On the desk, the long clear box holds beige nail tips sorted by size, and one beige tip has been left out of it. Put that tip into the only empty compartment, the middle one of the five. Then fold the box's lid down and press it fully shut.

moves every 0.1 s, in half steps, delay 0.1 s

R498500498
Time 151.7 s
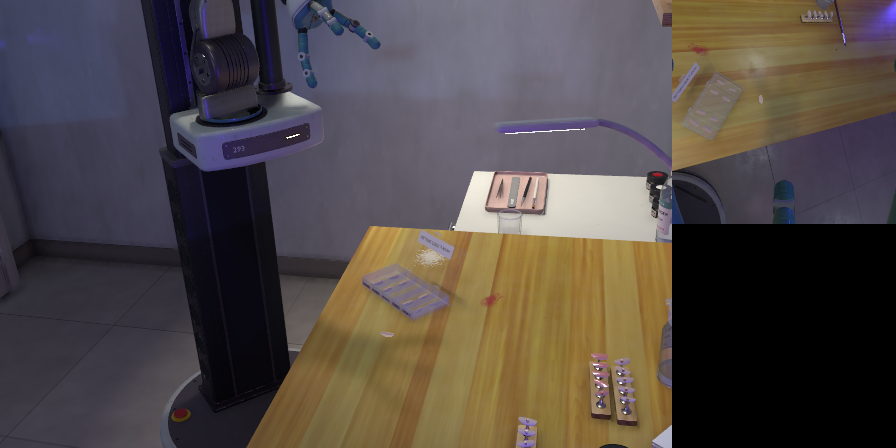C525 R501570550549563440423499437119t500431623i559534623m441534623e438515625

R498504498
R498516498e500516500
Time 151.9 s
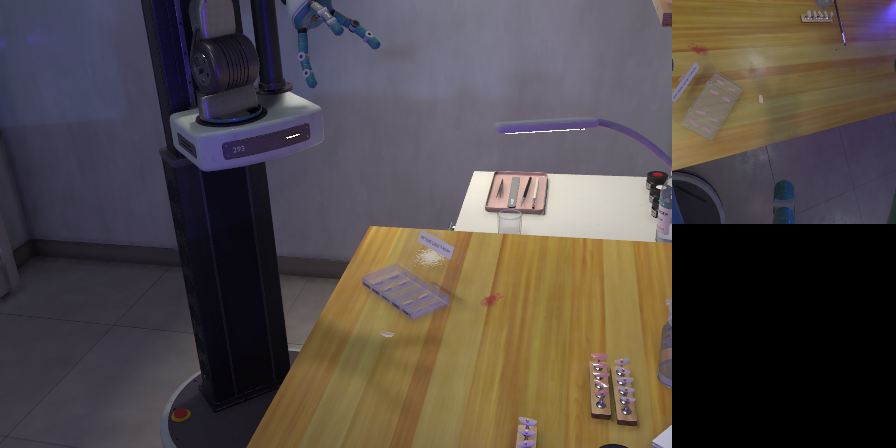C525 R501570550549563440423499437119t500431623i559534623m441534623e438515625

R498530498e500532500
R498542498e500542500
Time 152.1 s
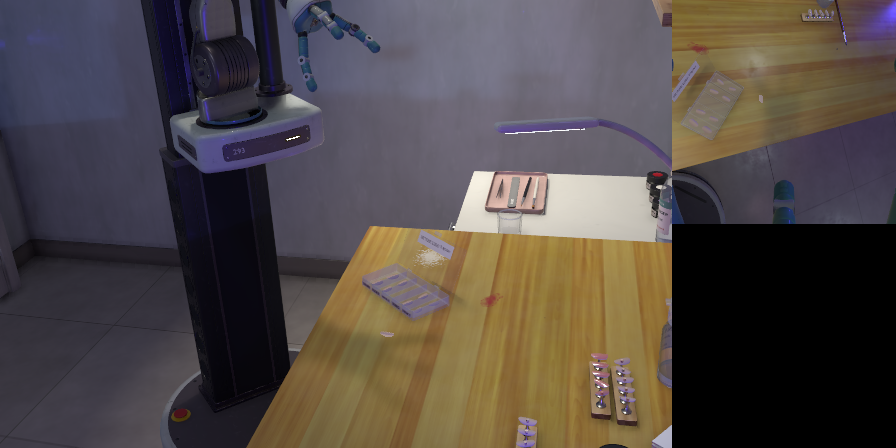C525 R500573550549563440423499437119t500431623i559534623m441534623e438516625

R500552498e504542496
R500550498e502542498
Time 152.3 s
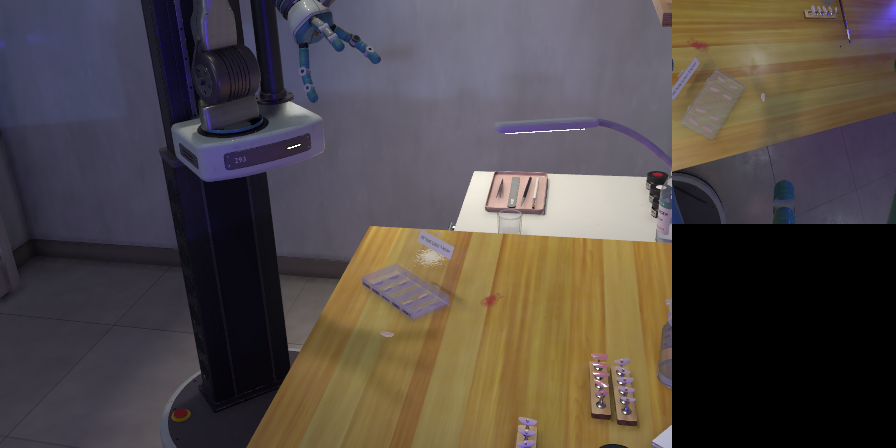C525 R500577550549563440423499437119t500431623i559534623m441534623e438520625

R498544496e500542500
R498540498e500542500
